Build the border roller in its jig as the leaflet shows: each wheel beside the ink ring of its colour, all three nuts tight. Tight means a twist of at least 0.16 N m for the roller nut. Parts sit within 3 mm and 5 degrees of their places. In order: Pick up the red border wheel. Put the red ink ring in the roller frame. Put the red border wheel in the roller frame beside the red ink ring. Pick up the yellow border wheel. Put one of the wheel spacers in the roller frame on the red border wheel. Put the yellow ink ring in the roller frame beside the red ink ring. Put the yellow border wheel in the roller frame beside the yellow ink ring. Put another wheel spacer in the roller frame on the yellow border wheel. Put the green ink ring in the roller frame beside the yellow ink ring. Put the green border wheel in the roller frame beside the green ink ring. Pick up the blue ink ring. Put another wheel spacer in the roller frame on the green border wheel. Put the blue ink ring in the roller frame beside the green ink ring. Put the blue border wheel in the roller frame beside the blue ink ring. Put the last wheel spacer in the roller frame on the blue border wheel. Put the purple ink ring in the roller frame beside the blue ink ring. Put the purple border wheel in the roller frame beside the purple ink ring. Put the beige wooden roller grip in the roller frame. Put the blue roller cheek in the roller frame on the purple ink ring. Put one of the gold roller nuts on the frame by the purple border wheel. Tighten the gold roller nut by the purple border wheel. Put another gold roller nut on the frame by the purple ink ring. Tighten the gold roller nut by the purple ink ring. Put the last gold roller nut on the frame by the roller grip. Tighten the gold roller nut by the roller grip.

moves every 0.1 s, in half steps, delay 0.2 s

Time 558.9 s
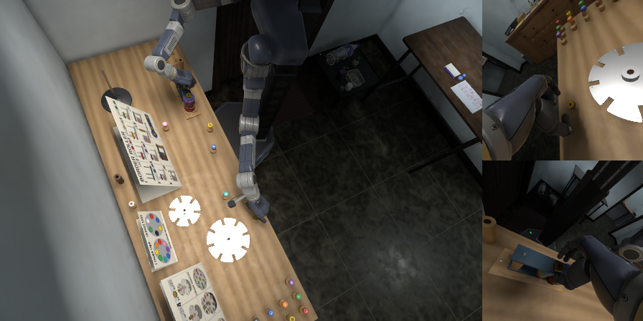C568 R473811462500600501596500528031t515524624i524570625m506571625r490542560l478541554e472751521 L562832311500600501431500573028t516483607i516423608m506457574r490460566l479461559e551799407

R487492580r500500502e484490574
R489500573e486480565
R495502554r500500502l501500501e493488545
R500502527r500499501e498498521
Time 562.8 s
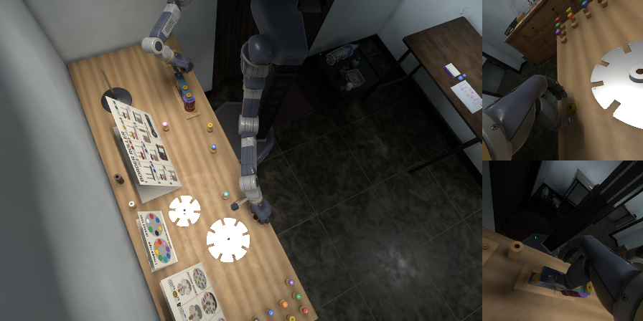C568 R470807481500600501596500528032t515524624i524570625m506570625r490540566l478539560e468748541 L564836310500600500431500573039t515481624i524427625m506426625r490460566l479461559e550799407

L503526503m500499501
L503526503t500501500
L501522501
L501518501
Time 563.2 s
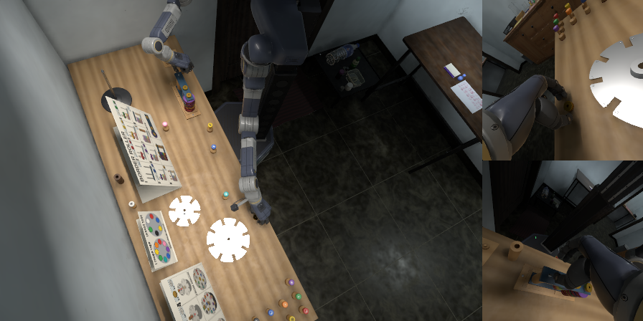C568 R470807481500600501596500528032t515524624i524570625m506570625r490540566l478539560e468748541 L564842310500600500431500573039t515480625i524427625m506426625r490460566l479461560e550799408

hold
hold
hold
hold
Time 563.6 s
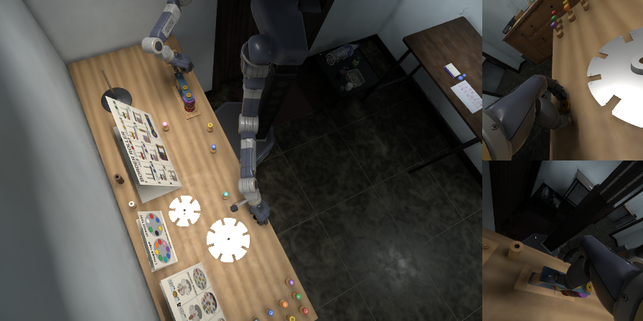C568 R470807481500600501596500528032t515524624i524570625m506570625r490540566l478539560e468748541 L564844310500600500431500573039t515481625i524427625m506426625r490460566l479461560e550799408

hold
Lt500494500i500504501m500505500
hold
Lt500494500i500505500m500505500
Lt500495500i500507500m500505500
Lt500495500i500507500m500505500
Lt500495500i500506500m500505500
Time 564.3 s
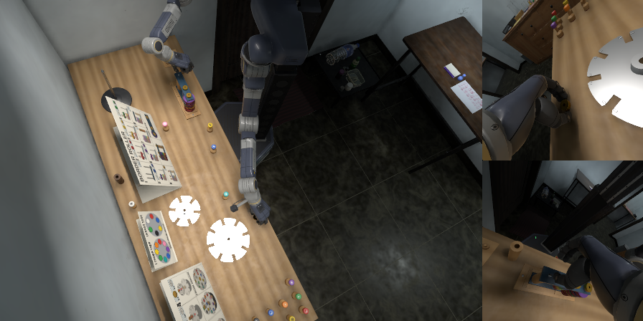C568 R470807481500600501596500528032t515524624i524570625m506570625r490540566l478539560e468748541 L564844310500600500431500573028t515474625i524431626m506431625r490460566l479461560e550799408

Lt500495500i500507500m500505500
Lt500500499i500502500m500506500
Lt500496499i500503499m500502499
Lt501490497i499504498m500503498r500499498l500500498
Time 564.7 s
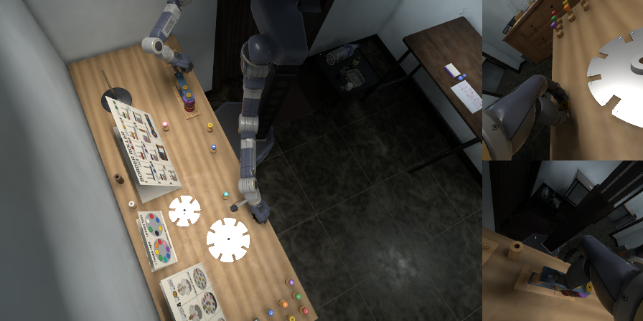C568 R470807481500600501596500528032t515524624i524570625m506570625r490540566l478539560e468748541 L564844310500600500431500573019t515471625i524437626m506436626r490460566l479461560e550799408

L501500501t501485496i499505498m500503497r500500497l501500497
Lt501487496r500500497
Li499506498m500505498r500500497l501499497
Lr500500497
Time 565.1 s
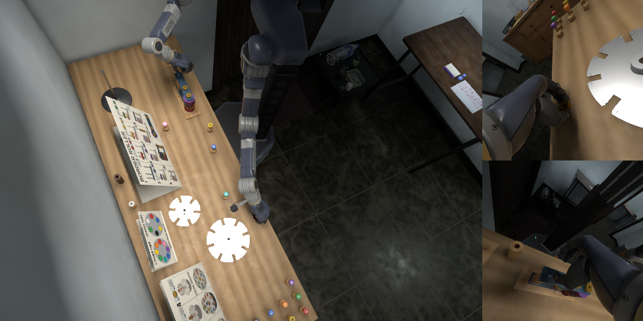C568 R470807481500600501596500528032t515524624i524570625m506570625r490540566l478539560e468748541 L564845310500600500431500573017t515470624i524438626m506437625r490460564l479461558e550799408

Li499507498m499506498r500500497l500500498
Lt501488497r500500497l500500498
Ll500500498
Lm500506498r500499497l500499498
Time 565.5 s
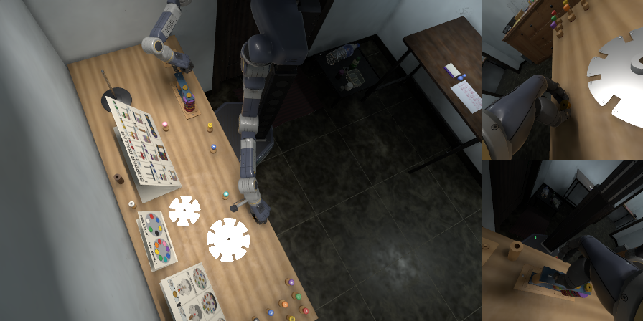C568 R470807481500600501596500528032t515524624i524570625m506570625r490540566l478539560e468748541 L564845310500600500431500573016t515469624i524438626m506437625r490460561l479460555e550799408

Lt501487497l500499498
R503496500500496500500 Ll500499498
R504488496500488500500
R506484486500480500500e497472470 Lr499499499l500499499
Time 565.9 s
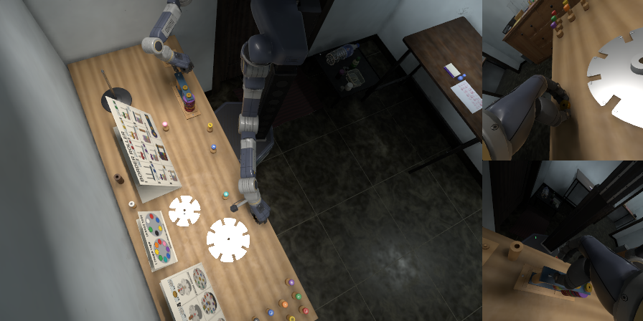C568 R470807481500600501596500528032t515524624i524570625m506570625r490540566l478539560e468748540 L564845310500600500431500573016t515469624i524439626m506437625r490459557l479459552e550799408

R508488473499472501500e498464453
R510492464499468501500e504476442
R513494461500466500500e510488434 Li498507498r500498499
R513496461500466500500e513490431
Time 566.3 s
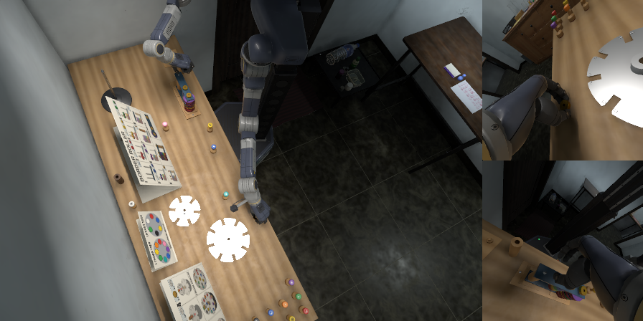C568 R471805476500600500589500545032t515524624i524570625m506570625r490540566l478539560e468742531 L564845310500600500431500573016t515469624i524439626m506437625r490458556l478458551e550799408

R510498461500466500500
R509498462500466500500
R510502466499466501500
R511510474499472501500
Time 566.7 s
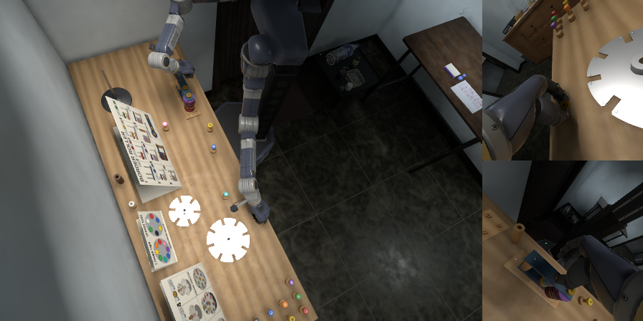C568 R473804467500600500574499567032t515524624i524570625m506570625r490540566l478539560e471740516 L564845310500600500431500573016t515469624i523438626m506437625r490457555l478458551e550799408

R508520485500482500500
R503522494500490500500
R501512501
R503502503499498501500
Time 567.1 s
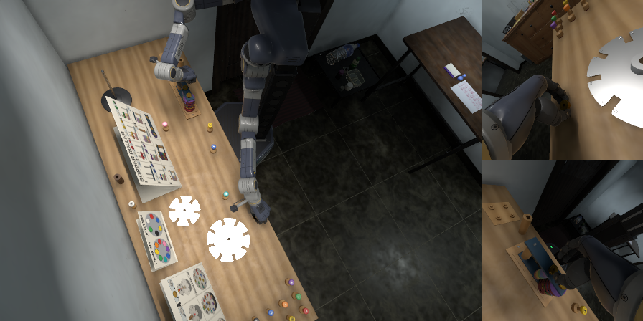C568 R474807462500600500561499579032t515524624i524570625m506570625r490540566l478539560e475742509 L564845310500600500431500573016t515469624i523438626m506437625r490457555l478458551e550799409

hold
hold
hold
hold
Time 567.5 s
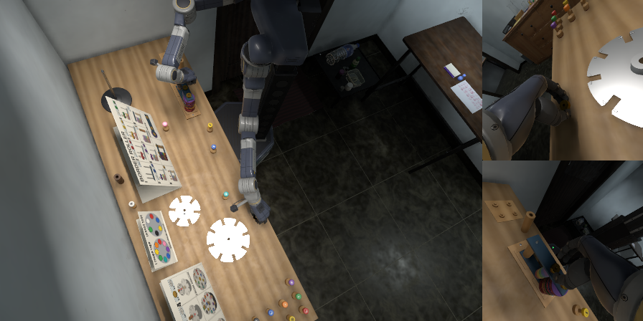C568 R474808462500600500560500580032t515524624i524570625m506570625r490540566l478539560e475742510 L564845310500600500431500573016t515469624i523438626m506437625r490457555l478458551e550799409

hold
R503500500
hold
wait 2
R501510501
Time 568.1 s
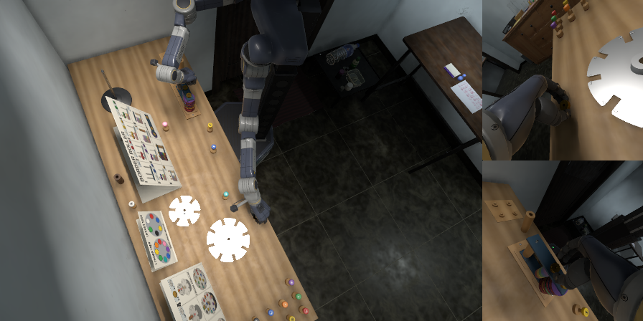C568 R474809461500600500560500580032t515524624i524570625m506570625r490540566l478539560e475742509 L564845310500600500431500573016t515469624i523438626m506437625r490457555l478458551e550799408

R500522500
R501526501
R501522501
R503512500
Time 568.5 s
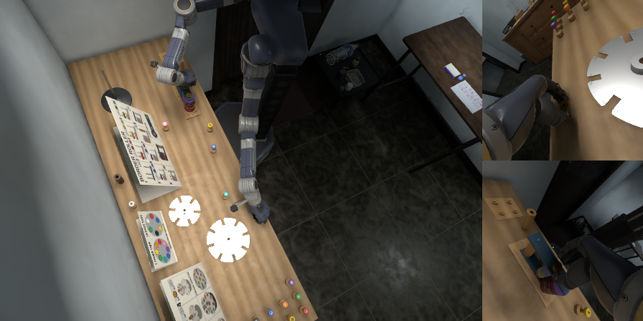C568 R474812461500600500560500580032t515524624i524570625m506570625r490540566l478539560e475743509 L564845310500600500431500573016t515469624i523438626m506437625r490457555l478458551e550799408

hold
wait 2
R503500503500502500500t500505500i499496500m500495500
R503500503500504500500
R501500501500506500500i500496500m500495500
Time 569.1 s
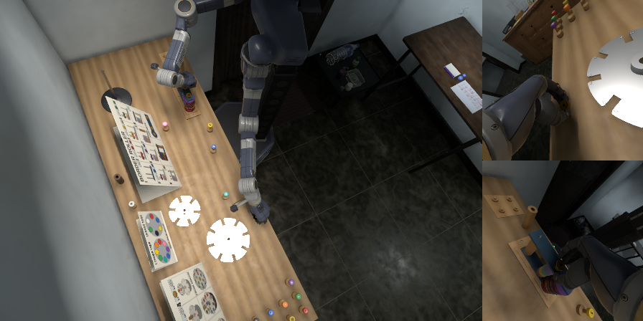C568 R474814461500600500560500580031t515524624i524570625m506570625r490540566l478539560e476745508 L564845310500600500431500573016t515469624i523438626m506437625r490457555l478458551e550799408

R501498501500506500500t500504500i500496500m500495500e501496499
R501498501500506500500t500504500i500496500m500495500e501496499
R501498501500506500500t500504500i500496500m500498500e501496501
R503500503500504500500t500504499i500498500m500497499
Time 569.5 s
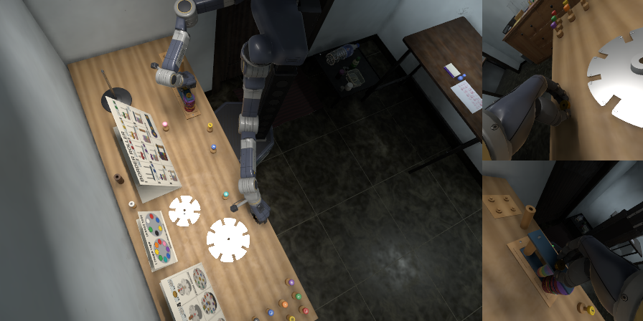C568 R474814461500600500563500577020t515529624i524565625m506564626r490540566l478539560e476745508 L564845310500600500431500573016t515469624i523438626m506437625r490457555l478458551e550799408

R501498501500504500500t502516495i499493498m500491496r500501498l501501498
R501498501500506500500t503526489i498488495m500486493r500500497
R503498503499506501500t504529487i498485494m499484492l501500497
R503498503499506501500t504529488i497485495m499484493r500500497l500500498
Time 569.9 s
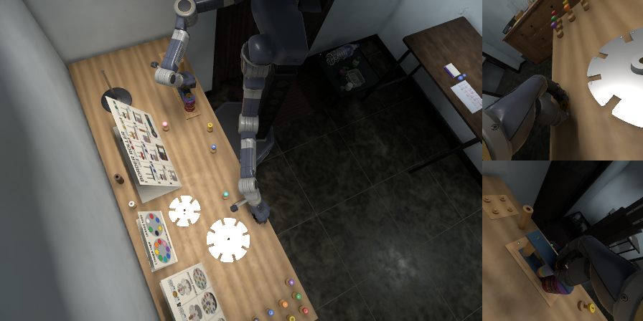C568 R474814461500600500566500575017t515532624i524564625m506563626r490540565l479539558e476745508 L564845310500600500431500573016t515469624i523438626m506437625r490457555l478458551e550799408

R500498503500506500500i497485495r500500497l500500498
R501496501500508500500t506528488l500500498
R503498503500510500500r500500497l501501498
R503498503500514500500
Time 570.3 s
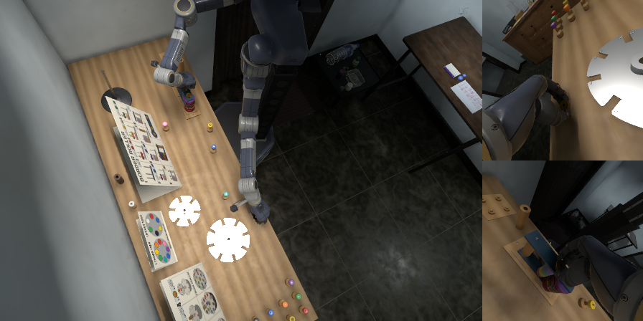C568 R474814461500600500570500572015t513532624i523563625m507562625r490540561l479540556e476745509 L564845310500600500431500573016t515469624i523438626m506437625r490457555l478458551e550799409

R501498501500518500500t507529488r500501497l500501498
R501498501497520500500
R504498502499520501500t509529488m498483492r500501498l500500498
R504498502500516500500
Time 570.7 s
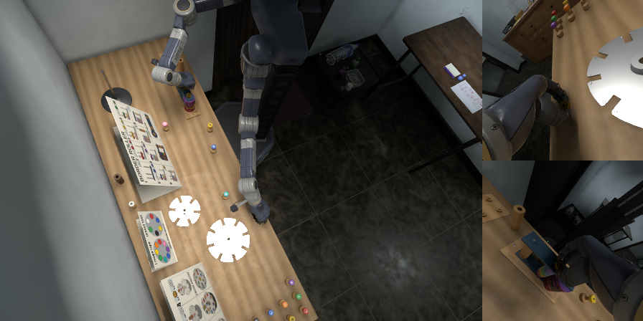C568 R474814461500600501576500565015t512533624i524563625m507563626r490540559l479541554e475746510 L564845310500600500431500573016t515469624i523438626m506437625r490457555l478458551e550799409

R503498500500512500500
R500498503500508500500t511529488m501489495r500501499l500501499
R501498504500506500500
R501498504500508500500
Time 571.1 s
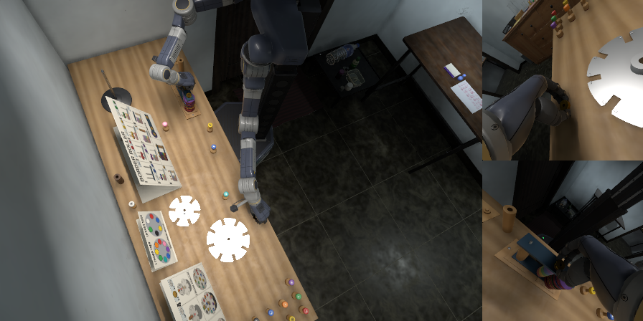C568 R474814461500600500584500555013t511533623i524563625m504558624r490541557l479541552e474747513 L564845310500600500431500573016t515469624i523438626m506437625r490457555l478458551e550799408

R501498504500508500500i497484494r499501499
R501498504499508501500
R501498504499508501500t512529488
R500498506500508500500
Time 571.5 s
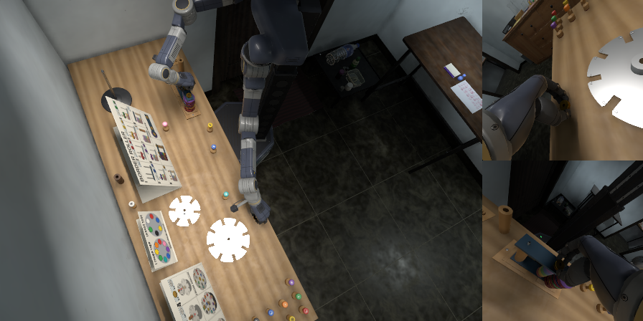C568 R474814460500600500586500551013t511533624i525563625m505559624r490542556l478542551e474748514 L564845310500600500431500573016t515469624i523438626m506437625r490457555l478458551e550799409

R498498504500508500500
R500498503500508500500t513529487i496483494r500501500
R501498504500508500500e497494503
R501498504500508500500
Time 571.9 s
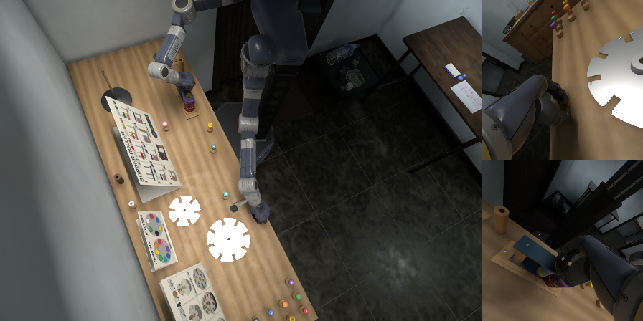C568 R474814460500600500588500547013t511533624i525563625m506559625r490543556l478542551e473748515 L564845310500600500431500573016t515469624i523438626m506437625r490457555l478458551e550799409

R501498504500508500500t514529487
R500498506500510500500
R500498506499510501500
R501498504499508501500
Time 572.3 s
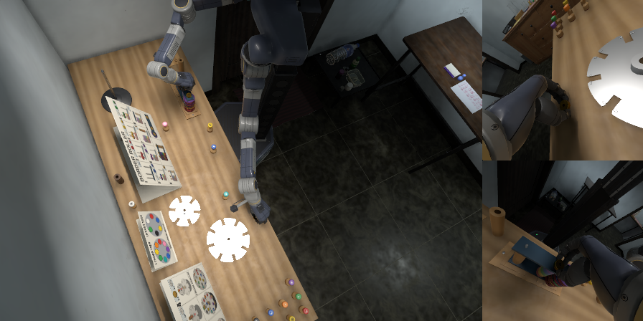C568 R474814460500600500591500541013t512533624i525563625m506559625r490543556l478542551e473747516 L564845310500600500431500573016t515469624i523438626m506437625r490457555l478458551e550799409

R501498504500508500500t514529487i496482493
R501500504500514500500
R503500503500520500500t506529487m500487494
R503498503500522500500
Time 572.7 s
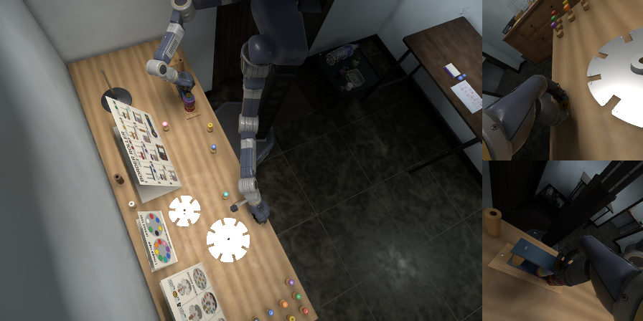C568 R474814461500600500593500537014t519533624i525563625m506560625r490543556l478542551e472748518 L564845310500600500431500573016t515469624i523438626m506437625r490457555l478458551e550799409

R503498503500520500500
R503498503500498500500
hold
Rt505529487
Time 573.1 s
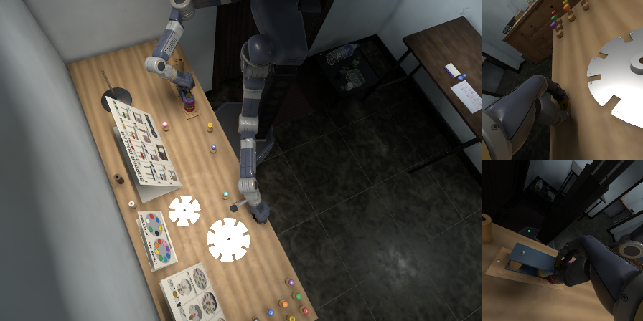C568 R474814461500600500597500523014t518533624i526562625m506561625r490543556l478542551e472749521 L564845310500600500431500573016t515469624i523438626m506437625r490457555l478458551e550799408

hold
hold
R503498503500504500500
R503498503500508500500
R503496503500514500500
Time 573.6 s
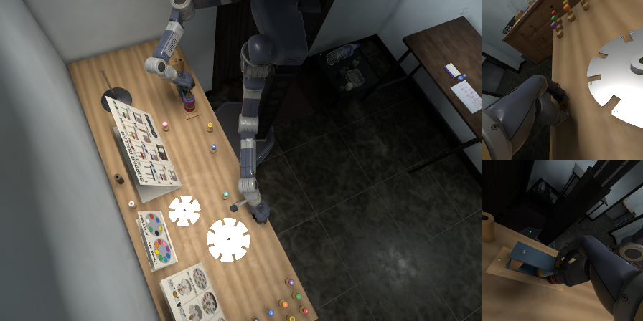C568 R474814461500600500596500527014t518533624i526562625m506561625r490543556l478542551e472749520 L564845310500600500431500573016t515469625i523439626m506437625r490457555l478458551e550799408

R503496503500516500500
R503496503500514500500
R503496503499512501500
R501496501499508501500
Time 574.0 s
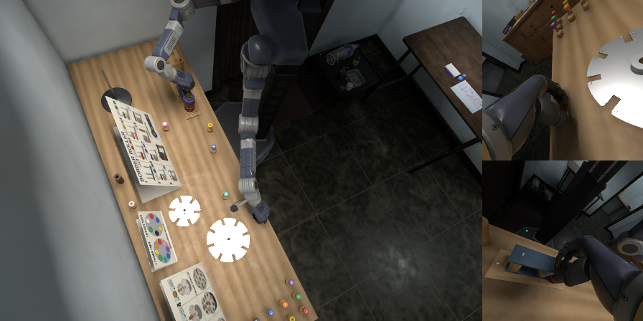C568 R474814461500600500598500518014t517533624i526562625m506562626r490543556l478542551e471750523 L564845310500600500431500573016t515469625i523439626m506437625r490457555l478458551e550799408

R503496500
hold
hold
Rt503515495i497492497m500492497 L501472501500504500500
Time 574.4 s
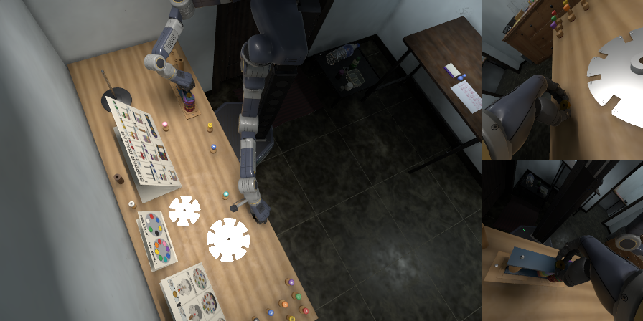C568 R474814461500600500599500514014t516533624i526562625m506562626r490543556l478542551e471750524 L564845310500600500431500573016t515469625i523439626m506437625r490457555l478458551e550799408

Rt499500500i499500500m500499500 L498444504500508500500
Rt500499500i500502500m500502500 L493422510500512500500
Rt501498500i500503500m500503500 L487412518500518500500
Rt501498500i501503500m500504500 L473414530500522500500
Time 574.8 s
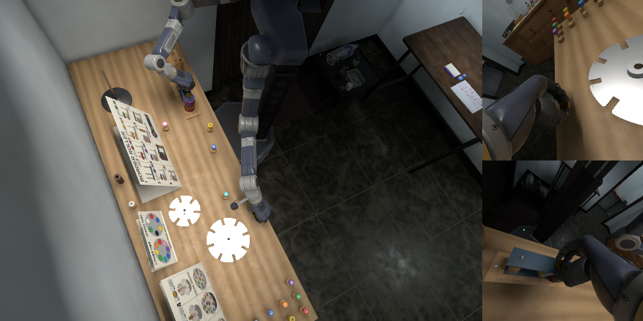C568 R474814461500600500599500514018t515531624i526563625m506562626r490543556l478542551e471750524 L564837310501600500434500575016t515469625i523439626m506437625r490457555l478458551e550799408

R501496504t500493500i500507500m500507500r500499502l500499501 L463424542500524500500
R501482504i499505500r500500504l501497503 L455436558501526501500
R498466504i498503500r500499505l501498505e494480503 L450446570501526501500
R484464506496506498500t500499500i498500500m500501500r500497505l500499503e492480512 L449460580500524500500
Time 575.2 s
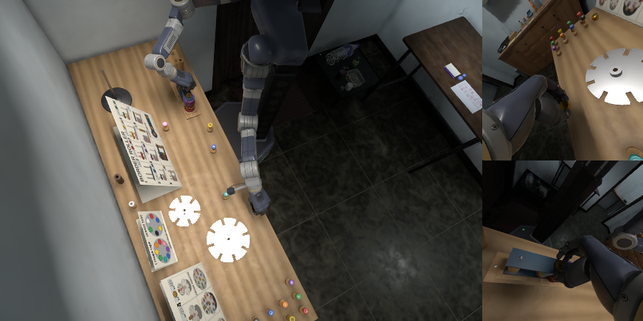C568 R474812461500600500599500514030t516525624i526570625m506570626r490542558l478540552e471750525 L555817320500600499450501587016t515469625i523439626m506437625r490457555l478458551e549801413

R467472511490512498500r500497504l500500502e492490524 L446472586500522500500
R441486516483518499500r500498503l500500502e493498534 L443478588501522501500
R418500521479524501500r500500502e493504534 L441482590503522500500
R407514526477526499500r500500502l501500502e499510534 L441488590503520500500
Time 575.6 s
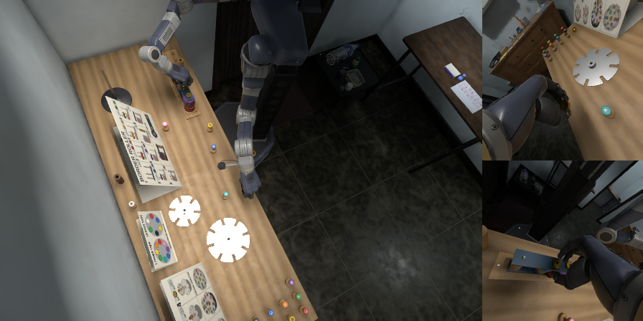C568 R468806462501600494600500507032t515523624i524570625m506571626r490540563l478539556e469747528 L545811335501600499465501594016t515469625i523439626m506437625r490457555l478458551e548804422

R404522529477526502500l501500502 L443492588501518501500
R405522530477526505500r500500502 L443496591501518501500
R408520533477526505500l500500502 L445498594500518500500
R412516540477526505500 L445498594500518500500
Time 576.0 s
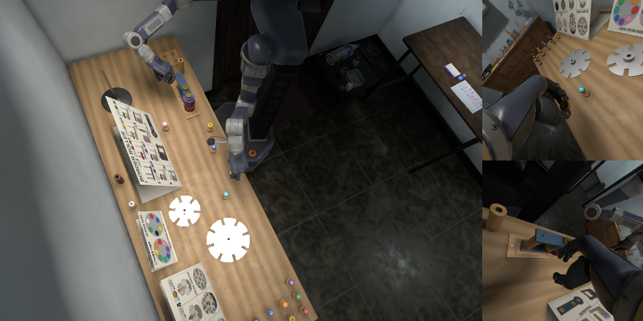C568 R447810467497597477599500487032t515523624i524570625m506571626r490540565l479539558e468749535 L531808355500600499479501598016t515469625i523439626m506437625r490457555l478458551e548806436

R417514549477526508500 L445496591501520501500
R424510559478526509500 L447494590503518500500
R435508562481524509500e500504541 L448494591503518500500e527488541
R461506549486520508500 L447494593501518501500e528488534
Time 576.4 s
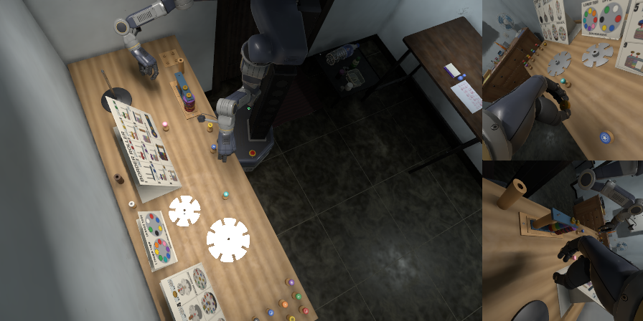C568 R426813476487592462595499467032t515523624i524570625m506571626r490540566l478539560e469752539 L518807375500600499494501600016t515469625i523439626m506437625r490457555l478458551e552804451

R485506533490514507500 L445494594500516500500e532492514
R499502517 L447496596500516500500t500487496e528498495
R503498506499502501500 L448498594501518501500e521502481
L448500594503518500500e506508462
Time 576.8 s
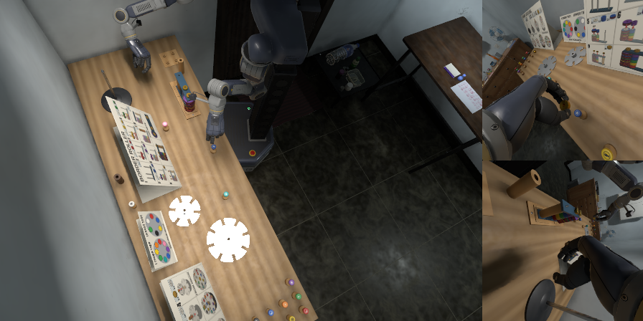C568 R418815485478587455589500455032t515523624i524570625m506571626r490540566l478539560e470754550 L506806397501600499507501600016t515469625i523439626m506437625r490457555l478458551e559802459

R503500497 L450498590503516500500
L462498571501512499500
L477498551501510499500e475512461
L484498542501508501500e480504494
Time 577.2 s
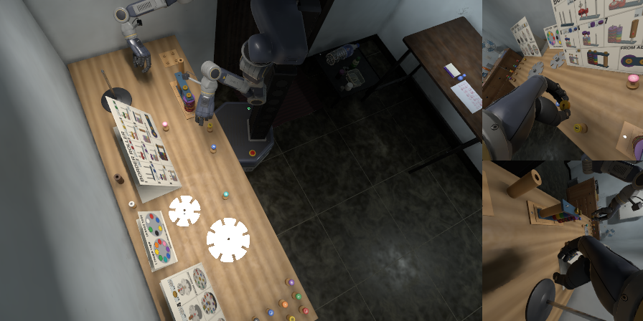C568 R418815485477586455589500455032t515523624i524570625m506571626r490540566l478539560e470755551 L494806418501600499520501598016t514469624i523439626m506437625r490457555l478458551e560804448

L486498538500506500500e482502513
L483496546501508499500e482496533
L475496558503510500500e487488566
L470494568501512501500e495476595
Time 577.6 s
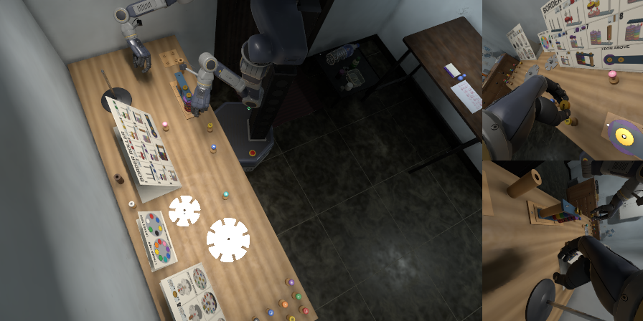C568 R418815485477586455589500455032t515523624i524570625m506571626r490540566l478539560e470755551 L490805428501600499526501597016t514469624i523439626m506437625r490457555l478458551e556804451

L466492578500514500500e503464609
L460494589499516501500e507450614
L456498597500516503500e511440607
L458500599501516501500e508440588
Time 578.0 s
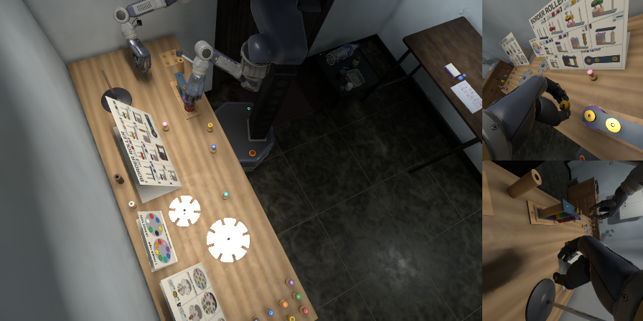C568 R418815485477586455589500455032t515523624i524570625m506571626r490540566l478539560e470755551 L481804445501600499535500593016t514469624i523439626m506437625r490457555l478458551e556796474

L458500599500518500500e496454561
L456498597500520500500e484468539
L460500592501520501500
L464504585501520501500
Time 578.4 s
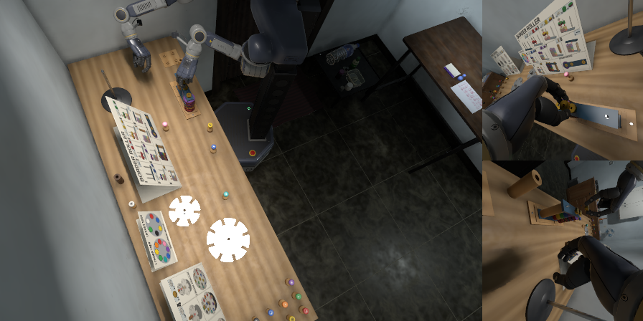C568 R418815485477586455589500455032t515523624i524570625m506571626r490540566l478539560e470755551 L472804465501600499546501589016t514469624i523439626m506437625r490457555l478458551e556787487

L476510560501518501500t502487496
L490518528501512501500
L500516506501506501500
L503508497
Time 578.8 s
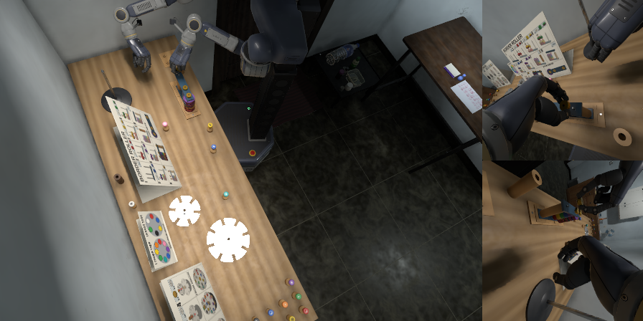C568 R418815485477586455589500455032t515523624i524570625m506571626r490540566l478539560e470755551 L465805481501600499558501581016t514469624i523439626m506437625r490457555l478458551e554782492

hold
hold
hold
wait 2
R503498497 L502498496
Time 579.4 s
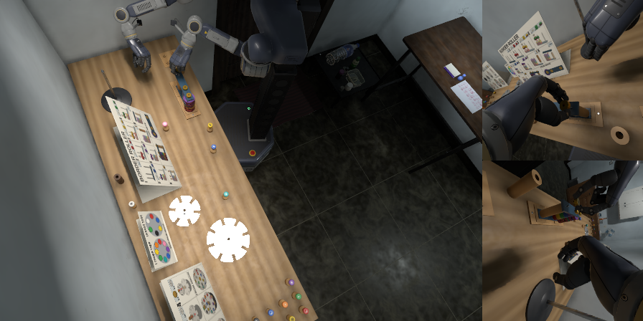C568 R418815485477586455589500455032t515523624i524570625m506571626r490540566l478539560e470755551 L465807482500600499559500580016t515469624i523439626m506437625r490457555l478458551e554783491

R504498496 L503498494
hold
hold
hold
L501502499
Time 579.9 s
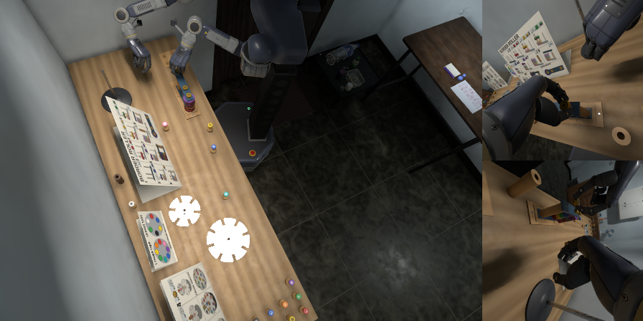C568 R418815485477586455589500455032t515523624i524570625m506571626r490540566l478539560e470755551 L465807481500600499559500580016t515469624i523439626m506437625r490457555l478458551e554784491

L501506499
L503510497
L503510497501500499500
L503510497
L503510497
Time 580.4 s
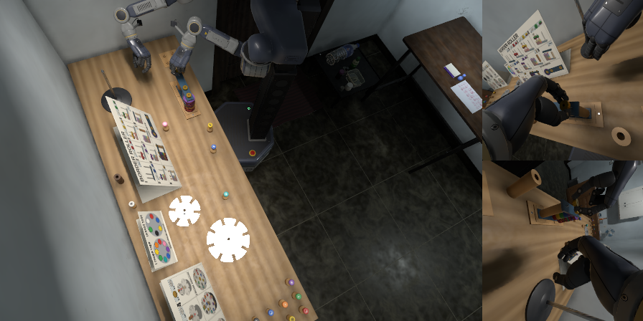C568 R418815485477586455589500455032t515523624i524570625m506571626r490540566l478539560e470755551 L465809481500600499559500580016t515469624i523439626m506437625r490457555l478458551e555784490

L503510497
L501508499501500501500
L501506499
L501506499
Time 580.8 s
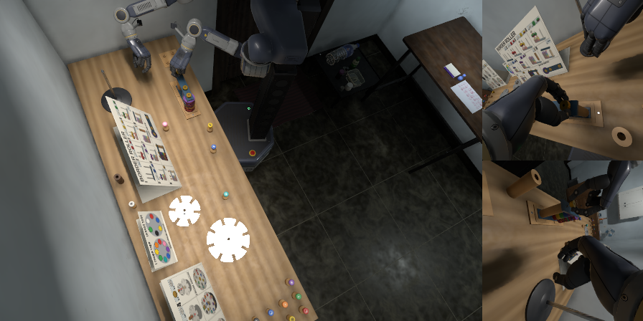C568 R418815485477586455589500455032t515523624i524570625m506571626r490540566l478539560e470755551 L465811481501600500559500580016t515469624i523439626m506437625r490457555l478458551e555785490

L501506499
L503506497
L503506497
L503504497
